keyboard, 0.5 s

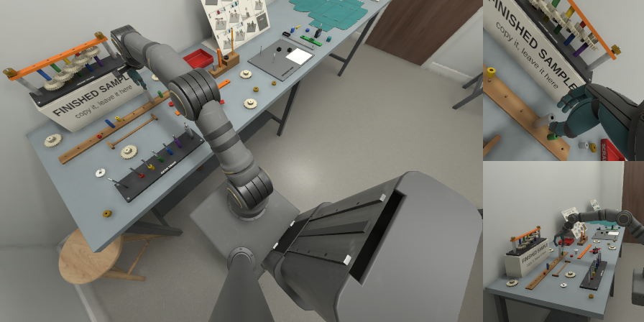R -404 447 566, 0 100 0, -73 0 68, 28, tips 13 19 105, 20 59 105, 5 60 105. Base. Camera 551, 0 90 44, 100 0 0

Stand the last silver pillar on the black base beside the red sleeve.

> f58 x1
